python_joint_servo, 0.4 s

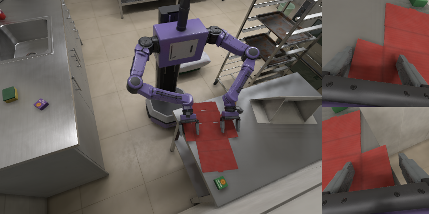R joints 80 33 80 100 -3 86 73, 637 -116 820, 81 -13 -58, -20 -98 -5, 94. L joints 86 42 74 92 19 44 65, 690 147 822, 79 -19 -58, -20 -98 5, 94. Torso joints 656. Base. Camera 961 -440 1802, -49 18 -85, 29 96 3
right.servo_j([1.402, 0.578, 1.401, 1.742, -0.046, 1.506, 1.271])
right.gripper.move(0.094)
left.servo_j([1.507, 0.725, 1.294, 1.611, 0.338, 0.772, 1.141])
left.gripper.move(0.094)
torso.move(0.656)
base.move(0.000, 0.000, 0.000)

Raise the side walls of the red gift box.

right.servo_j([1.421, 0.497, 1.412, 1.685, -0.022, 1.529, 1.249])
left.servo_j([1.528, 0.714, 1.296, 1.630, 0.341, 0.814, 1.139])
base.move(0.000, 0.000, -0.001)
